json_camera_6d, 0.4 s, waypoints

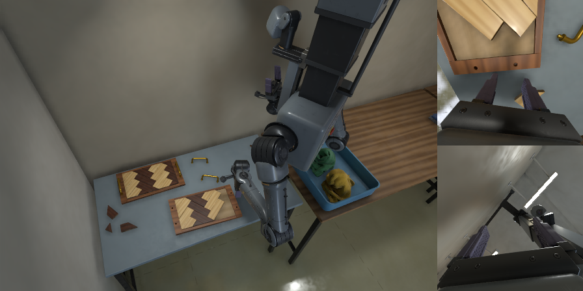R 261 -341 1310, -18 -64 -75, -51 71 -49, 94. L 101 241 1464, -4 66 75, -3 -75 66, 52. Camera 1305, 4 -66 -75
{"right": {"position": [0.261, -0.341, 1.310], "rotation": [-0.844, -0.291, 0.450, -0.505, 0.712, -0.488], "gripper": 0.094}, "left": {"position": [0.101, 0.241, 1.464], "rotation": [-0.999, 0.001, -0.051, -0.035, -0.753, 0.657], "gripper": 0.052}}

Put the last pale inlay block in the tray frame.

{"right": {"position": [0.261, -0.341, 1.310], "rotation": [-0.844, -0.291, 0.450, -0.506, 0.712, -0.488], "gripper": 0.094}, "left": {"position": [0.146, 0.213, 1.491], "rotation": [-0.922, -0.313, 0.229, 0.386, -0.684, 0.619], "gripper": 0.052}}
